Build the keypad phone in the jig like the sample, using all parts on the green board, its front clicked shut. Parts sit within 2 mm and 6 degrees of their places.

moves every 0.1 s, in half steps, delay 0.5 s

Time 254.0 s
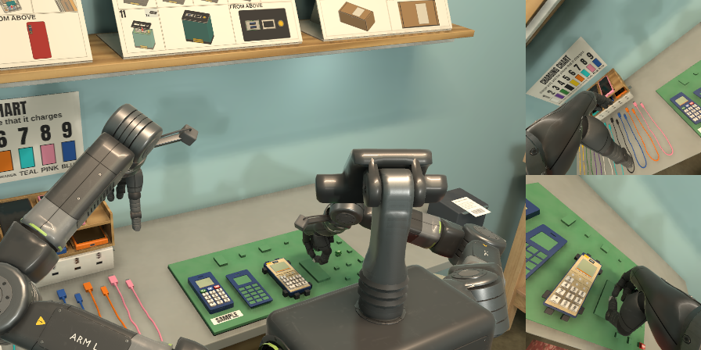C528 R540706529511599494457511590000t518536606i519556608m506543568r490541560l479540554e621677508 L444644476500600500549500413096t515512623i521394624m504394625r487393622l472396602e419635396

hold
hold
hold
hold
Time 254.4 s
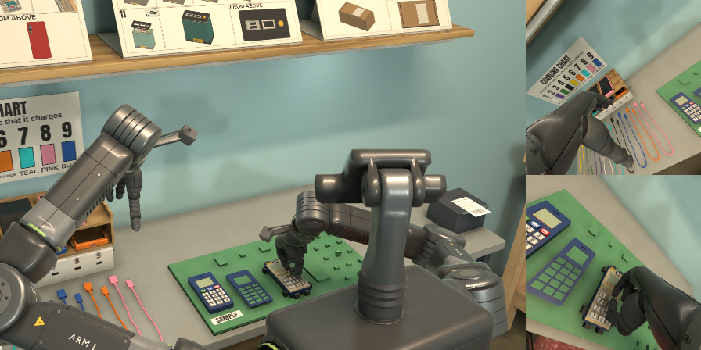C528 R527710522518598490457517589000t518536606i519556608m506543568r490541560l479540554e605681511 L444644475500600500549500413096t515512623i521394624m504394625r487393622l472396602e419635396

hold
R504498499
hold
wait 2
R502502500496500503500
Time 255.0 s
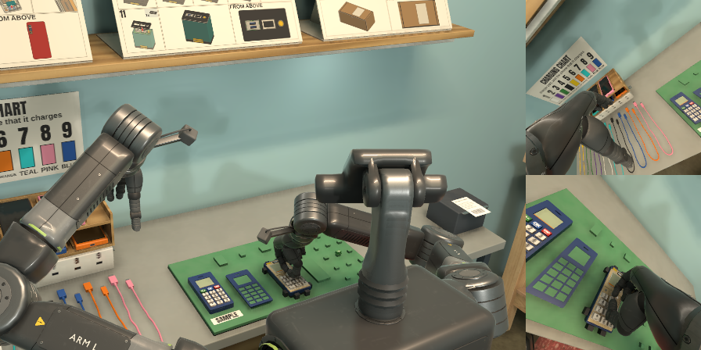C528 R526711522518598490458517589000t518536606i519556608m506543568r490541560l479540554e604681511 L444643475500600500549500413096t515512623i521394624m504394625r487393622l472396602e419635396

R502504500493498507500
R502506500
hold
R500502498
R498500498
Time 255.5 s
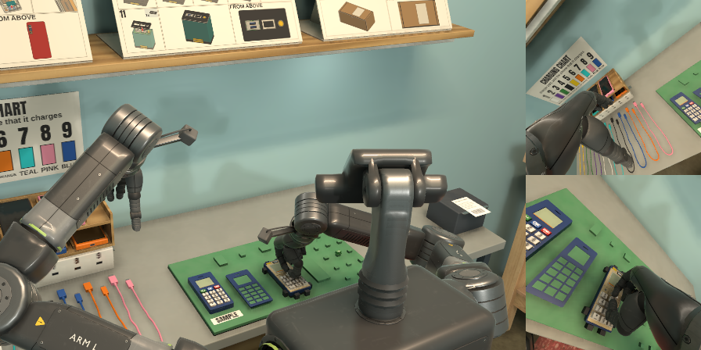C528 R527711522518598490458517589000t518536606i519556608m506543568r490541560l479540554e605681510 L444643475500600500549500413096t515512623i521394624m504394625r487393622l472396602e419635396

R498500498498500502500
hold
R504498497498500502500i500498499
hold
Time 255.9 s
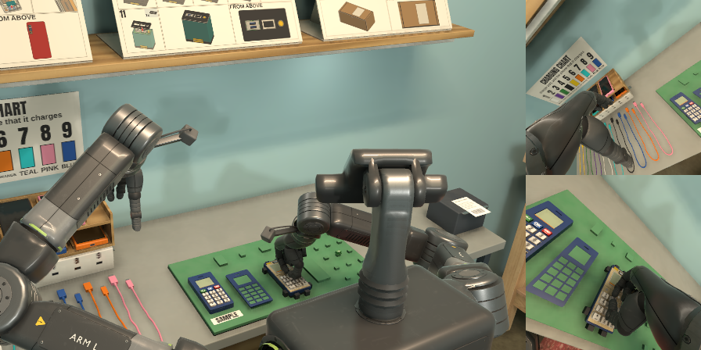C528 R527712522515598487456518588000t518536606i519556608m506543568r490541560l479540554e606682510 L444643476500600500549500413096t515512623i521394624m504394625r487393622l472396602e419635396

R502498498t500500501i500502501m500500506r500499506l501499505
hold
Rm500500506l500500505
Rr500500502l500500502
